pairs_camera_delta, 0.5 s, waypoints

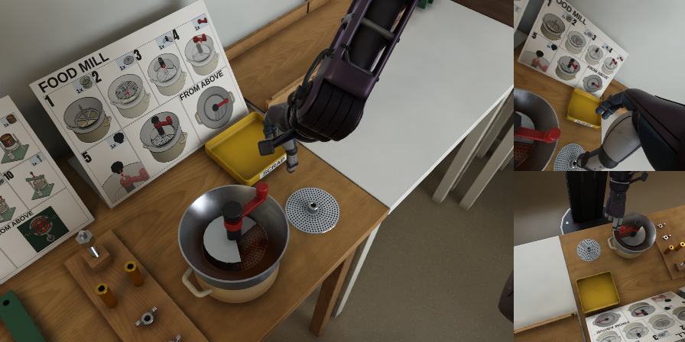R 39 -34 692, 1 61 79, -36 -74 57, 60, tips 13 3 104, 20 76 106, 5 76 105, -8 34 56, -18 33 50. Base. Camera 804, 0 -61 -79

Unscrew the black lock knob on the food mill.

position x=+0 y=+0 z=-1 rotation rx=+0.1 ry=+0.0 rz=+0.0 grip=-1 thumb thumb_x=+0 thumb_y=+0 thumb_z=+0 index index_x=+0 index_y=+0 index_z=+0 middle middle_x=+0 middle_y=+0 middle_z=+0 ring ring_x=+0 ring_y=+0 ring_z=-1 little little_x=+0 little_y=+0 little_z=+0 | base forward=+3 left=+61 turn_left=+6.1
